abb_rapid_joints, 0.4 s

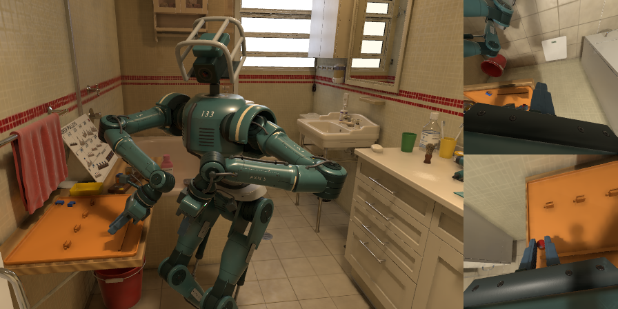R joints 90 -7 -112 88 -124 100 134, 476 20 78, 60 -42 -68, -57 -82 0, 17. L joints 45 74 -42 122 92 -77 -23, 400 262 139, 18 -37 -91, 90 43 0, 0. Torso joints 357. Base. Camera 868 868 590, -70 -65 -30, -68 73 2
T_ROB_R: MoveAbsJ [89.6,-7.2,-112.2,87.7,-124.2,100.3,133.8], vmax, fine, tool0;
T_ROB_R: g_MoveTo 16.5;
T_ROB_L: MoveAbsJ [44.9,73.8,-42.0,121.6,91.5,-77.1,-22.9], vmax, fine, tool0;
T_ROB_L: g_MoveTo 0.0;
Set_torso [357.2];
Set_base [0.0,0.0,0.0];

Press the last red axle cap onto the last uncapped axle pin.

T_ROB_R: MoveAbsJ [91.2,4.5,-101.9,87.0,-113.0,95.4,124.6], vmax, fine, tool0;
T_ROB_R: g_MoveTo 8.6;
T_ROB_L: MoveAbsJ [45.0,73.7,-42.0,121.6,91.4,-77.2,-22.8], vmax, fine, tool0;
